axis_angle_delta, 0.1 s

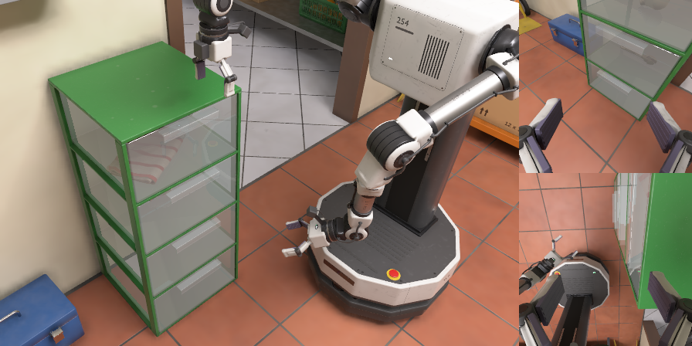R 614 -262 977, 0 0 -100, 0 -100 0, 96. L 508 -74 499, 55 -70 -45, -79 -61 0, 96. Camera 1257 534 1580, -54 -53 -65, -72 69 4

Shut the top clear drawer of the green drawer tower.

right position: -0.2 0.0 0.5; rotation: 0.54 0.84 -0.01 0.4
left position: 0.0 0.0 0.0
